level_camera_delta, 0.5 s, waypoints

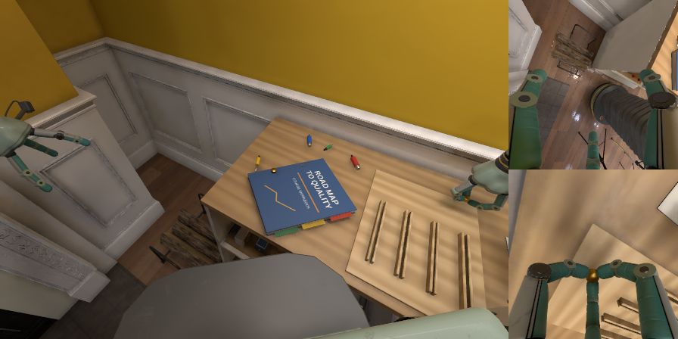R 628 544 352, 0 100 0, -50 0 -86, 13, tips 0 -15 132, 12 7 132, -13 6 132. L -524 421 401, 38 91 17, 81 -42 41, 142, tips 0 82 147, 71 -41 147, -71 -41 147. Base. Head -9 49. Camera 588, 0 75 66, 100 0 0

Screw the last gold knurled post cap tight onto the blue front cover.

R362489545500430500487t500503498i495498497m505497497 L499500500t500500500i500500500m500500500 B500500500
